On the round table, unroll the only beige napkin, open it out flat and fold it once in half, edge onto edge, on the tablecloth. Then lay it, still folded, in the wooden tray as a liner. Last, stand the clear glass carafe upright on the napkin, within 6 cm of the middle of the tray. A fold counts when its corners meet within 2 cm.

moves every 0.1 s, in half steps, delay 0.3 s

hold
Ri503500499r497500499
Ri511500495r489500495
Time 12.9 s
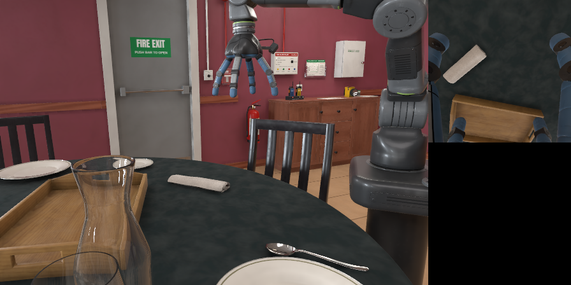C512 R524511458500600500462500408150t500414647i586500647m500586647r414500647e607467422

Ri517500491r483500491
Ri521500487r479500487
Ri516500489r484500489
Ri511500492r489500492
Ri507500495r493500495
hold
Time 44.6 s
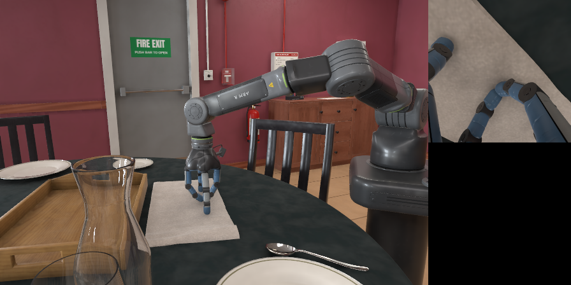C512 R495586448500600500516500401144t500420647i504500645m500580647r493500643e579499420

R502500500
R506500501
R512500502
R516500503e510498487
R512500502
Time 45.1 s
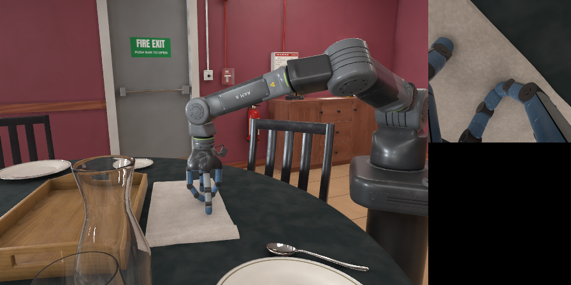C512 R496586449500600500516500401144t500420647i504500645m500580647r493500643e579499420

hold
hold
hold
R504500501
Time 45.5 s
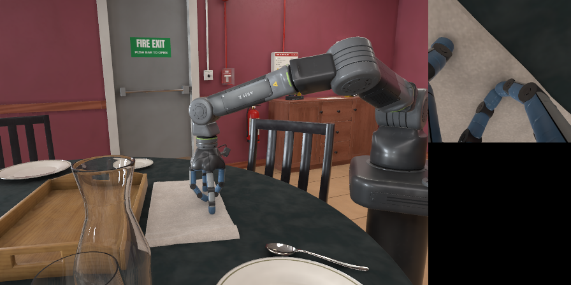C512 R498586449500600500516500401144t500420647i504500645m500580647r493500643e581498419

R506500501
R512500502
R516500503
hold
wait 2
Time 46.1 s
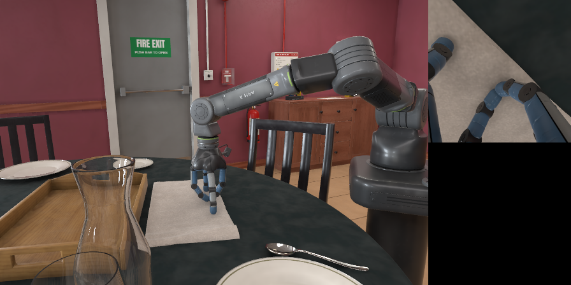C512 R499586449500600500516500401144t500420647i504500645m500580647r493500643e581498418

hold
R504500501
R506500501
R512500502
R514500502
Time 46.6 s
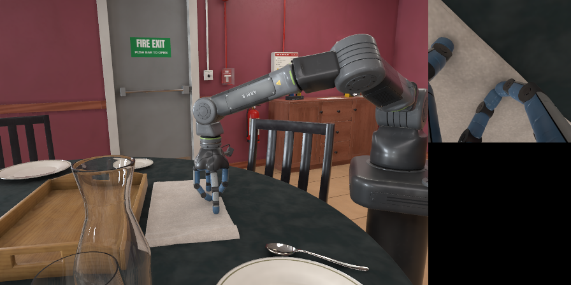C512 R501586449500600500516500401144t500420647i504500645m500580647r493500643e582497417

R512500502
hold
R504500501
hold
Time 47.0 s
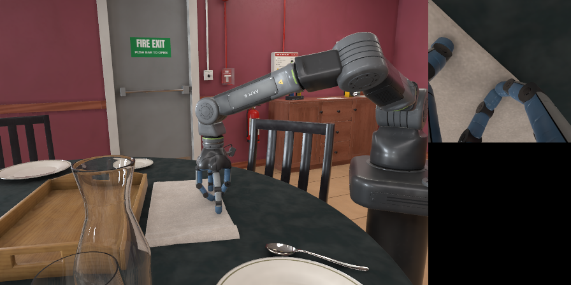C512 R503586450500600500516500401144t500420647i504500645m500580647r493500643e583496417

hold
hold
R502500500
R506502501
R512502502
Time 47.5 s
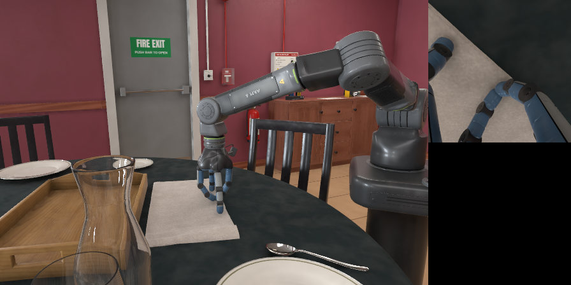C512 R503586450500600500516500401144t500420647i504500645m500580647r493500643e584496416

R514500502
R512500500
hold
hold
hold
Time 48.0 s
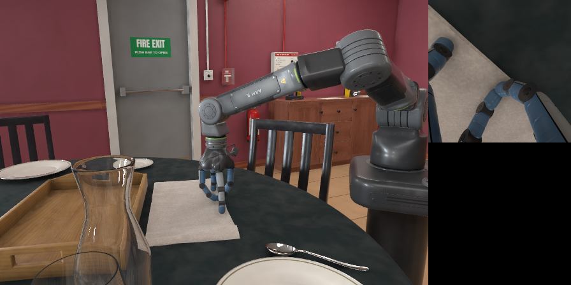C512 R505586450500600500516500401144t500420647i504500645m500580647r493500643e585495416

R500488502t500508501i511500504m500497500r487500506
R500476500t500520500i567500507m500492500r426500506
R501458496t500523500i610500484m500488500r393500485
R504450488t500519499m500488500r411500478
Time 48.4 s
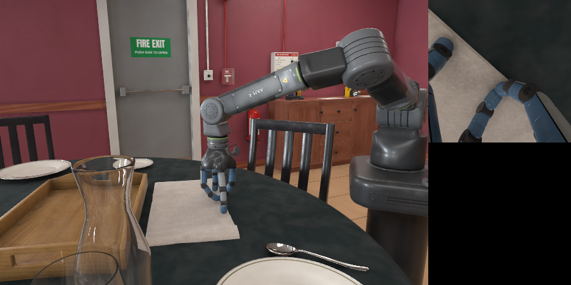C512 R506586450500600500516500401144t500420647i504500645m500580647r493500643e585494415

R509458469t500513500m500488500
R516474448t500512500m500488500
R523490433t500511500m500488500
R524496429t500510500m500488500
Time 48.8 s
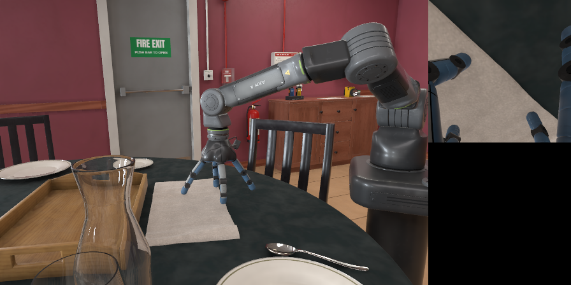C512 R506579449500600500516500401106t500445647i605500637m500567647r394500636e587492416

R524500429t500512500m500488500
R524500427t500512500m500488500
R524500427t500506500m500488500
R524500427t500505500m500488500
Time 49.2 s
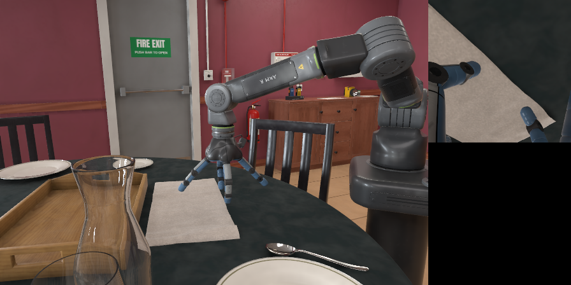C512 R510577438500600500516500401078t500459647i614500630m500553647r386500629e593490412

R524500427m500488500
R524500429t500506498m500494498
R520500440t500515494i498500502m500480493r504500503
R516500454t500499500i500500499m500496500r499500500
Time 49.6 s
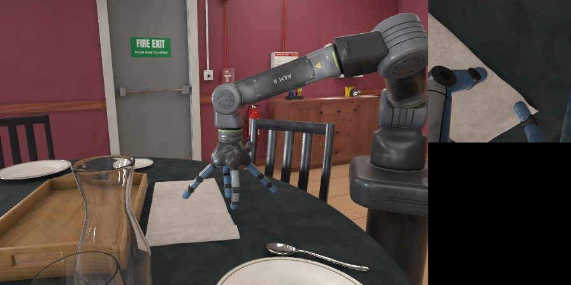C512 R514577425500600500516500401054t500469647i614500630m500538647r386500629e599489407

R510500473t500503499i499500500m500493498r501500501
Rt500492503i502500498m500505503r498500498
R501500496i502500498r499500499
hold
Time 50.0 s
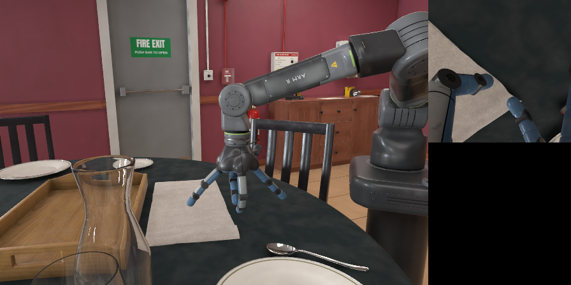C512 R517577415500600500516500401034t500476645i612500631m500526644r387500630e604489404

hold
hold
Ri503500498
Re496482514
Ri504500496e492466527
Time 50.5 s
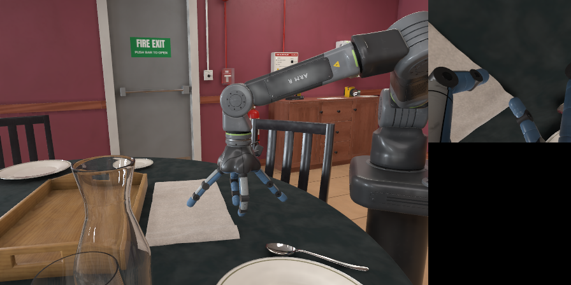C512 R518577414500600500516500401043t500471646i610500633m500530646r385500629e605489403

Re490456537
Re490458537
R493502491510500502500
R484508475520500503500e496520487
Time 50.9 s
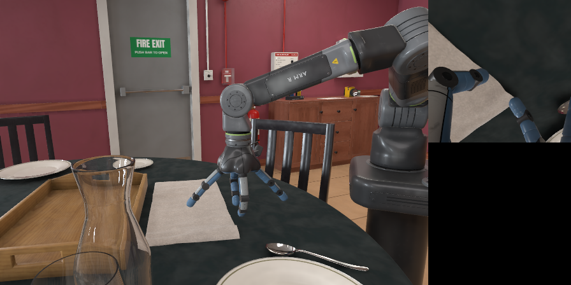C512 R518577414500600500516500401043t500471646i613500631m500530646r385500629e604487405

R475516464530500505500e497550467
R473522463534500505500
R480528471526500504500
R488534484
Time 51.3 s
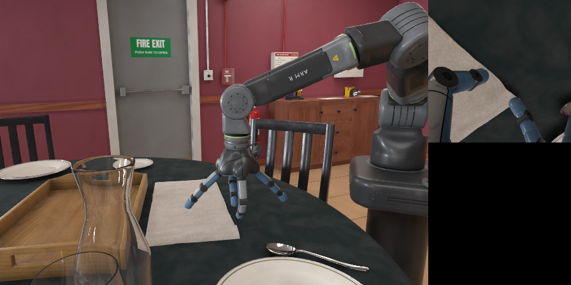C512 R516578412499600507516507401043t500470646i614500629m500530646r385500629e603484408

R499532496
R508524503502500500500
R520514513
R533506522
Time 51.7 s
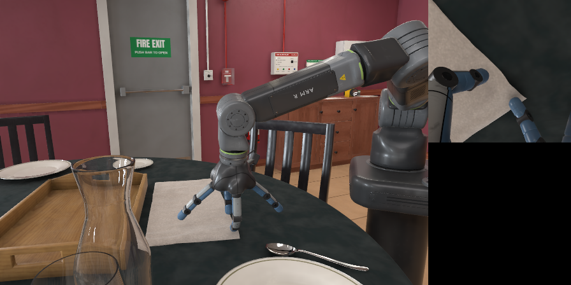C512 R513583408497598520515520403043t500470646i614500629m500530646r385500629e602493403

R545502534
R553502539
R556502543m501502501
R556502543m501502502e533458509
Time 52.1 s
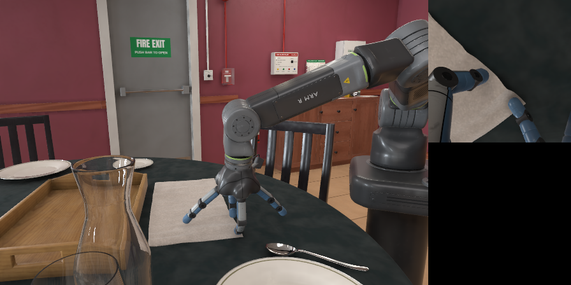C512 R516585411497598521515521403042t500470646i614500629m499529646r385500629e604493402

R554502545e527450521
R553502547m502503502e522444530
R553502549e520448527
R553502549e520452529
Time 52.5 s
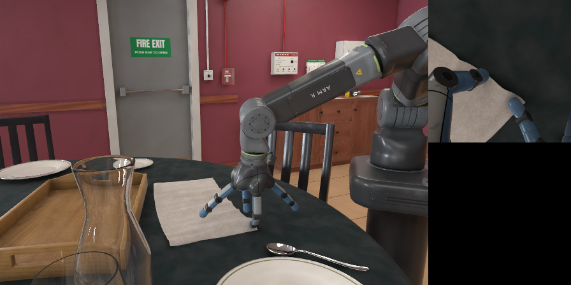C512 R526585418496598520515521403042t500470646i614500629m499528646r385500629e610487402

R549504546e515454533
R546504544m502504501e513460530
R533504532
hold
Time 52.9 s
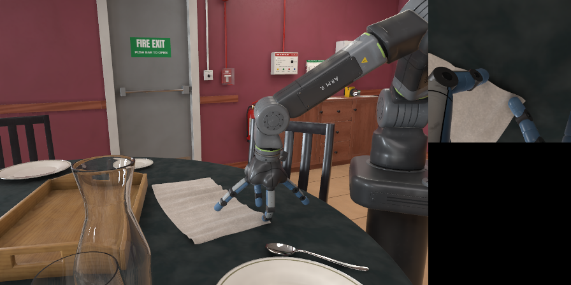C512 R534585426496598520515520403042t500470646i614500629m500528646r385500629e614477407

R507502507m502505502
hold
hold
hold
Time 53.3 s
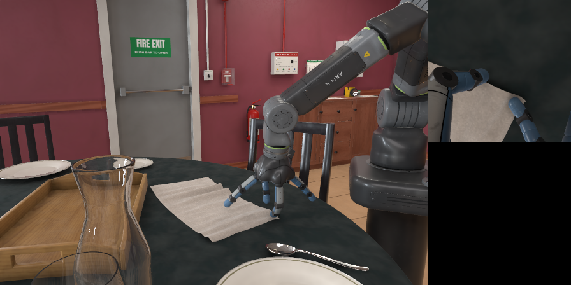C512 R539585431496598520515520403043t500470646i614500629m500529646r385500629e616471411

R497480504t500496500m503509502e502488511
R492458511500500500500t500490500m503516501
R468454537496494499500t500486500m501521500e487486520
R445468568490486496500t500483500m499516499e456498523
R426486593486480496500t500483500m498513499e425506537
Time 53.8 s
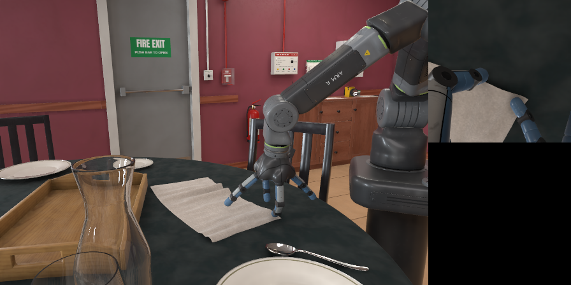C512 R540583432497598520515521403050t500468647i614500629m501534648r385500629e617471412

R419496602485476495500t500482500m498513499e409506552
R418500606486476496500t500482500m499515499e403508563
R416502608486476496500t500482500m500517500
R416502608486478496500
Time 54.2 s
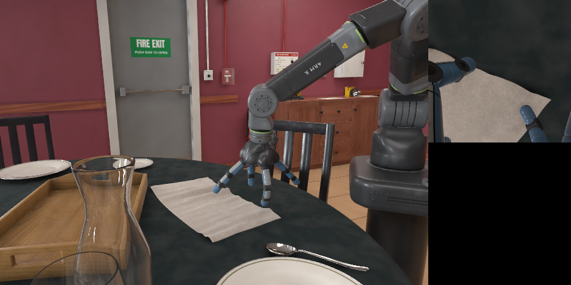C512 R530578443497599515524515404090t500448647i614500629m501554647r385500629e611469416

R418504604484478497500t500494500m500507500
R428514594486480498500
R441528576490484498500
R464542547494490499500
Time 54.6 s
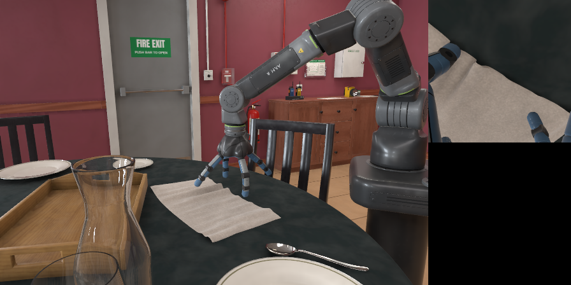C512 R516578461499600506537506407127t500428647i614500629m500571647r385500629e594472428

R482546521
R495534507
hold
hold
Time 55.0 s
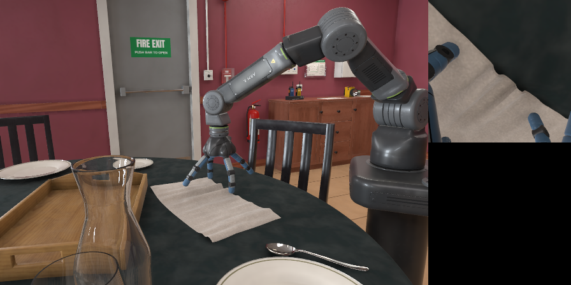C512 R507583473501600500546500411129t500427647i614500629m500572647r385500629e581478438

hold
R521502497500504500500t500497500m500502500
R541502494500508500500t500491499m500509500
R564502490500512500500t500489499m500511500
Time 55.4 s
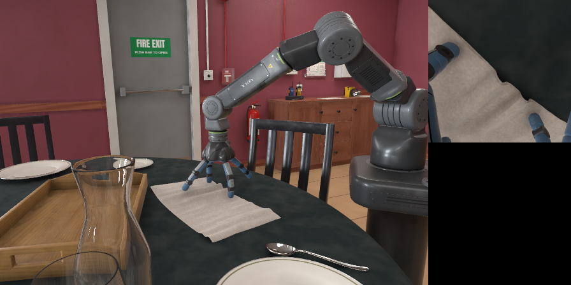C512 R506586473500600500546500411130t500427647i614500629m500573647r385500629e579480439

R577502490500516500500t500492499m500509499
R585502489500518500500t500496499m500505499
R585500489500518500500m500502500
R585500489500516498500m501500500
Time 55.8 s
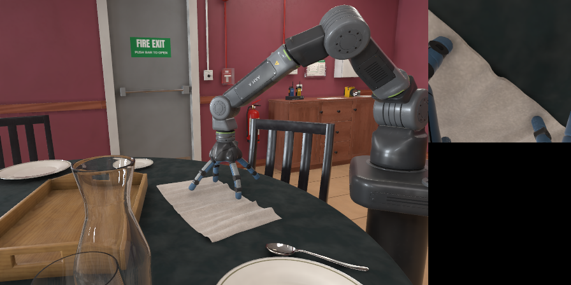C512 R513587472500600500542500409150t500417646i614500629m500583647r385500629e582477437

R585500487500516498500t500502501m500498500
R585500489500516498500t500508503i499500501m500493503r501500501
R587502490500518500500t500514504i496500503m500484505r504500504
R585502489500518500500t500519504i494500505m500475506r506500505
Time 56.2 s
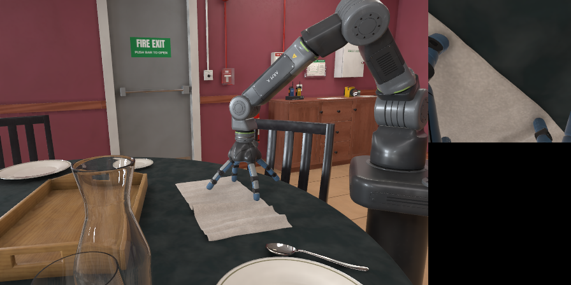C512 R528587470500600500532500405150t500415645i614500629m500585646r385500629e591470435

R585504487500516498500t500517502i494500505m501476504r506500505
R577506490500514498500t500511501i494500505r506500505
R564510492501510496500t500504500i494500505m504492500r506500505
R543510497t500499499i493500504m504500499r507500505
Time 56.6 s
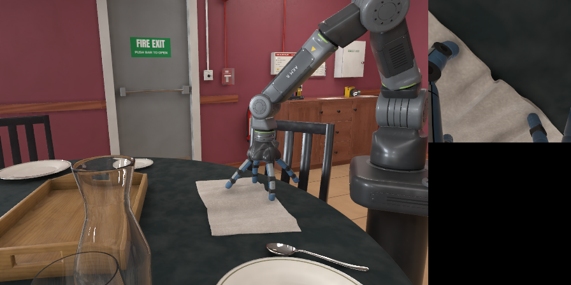C512 R542586469499600500522500402127t500429649i610500632m497571650r390500633e601463435

R523510498503502496500i493500504m504504498r506500504
Rt500500499i493500504m504504498r503500502
R504508501502500498500t500501499i495500503m504502498r502500501
R502506500t500502499i499500501r500500499
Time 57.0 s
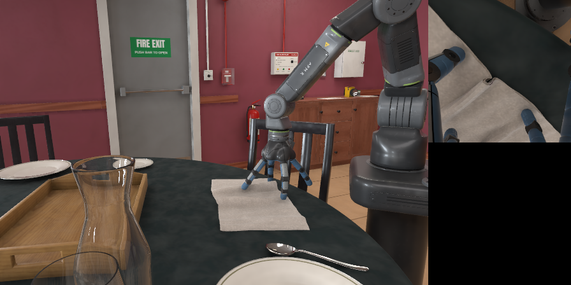C512 R552586467500600499516499401113t500434649i602500638m496563650r397500639e608458436

Ri504500498r498500498
Rt500502499i507500496m502500499r496500497
Ri508500495r494500496
Rt500501500i506500496m501501500r495500497
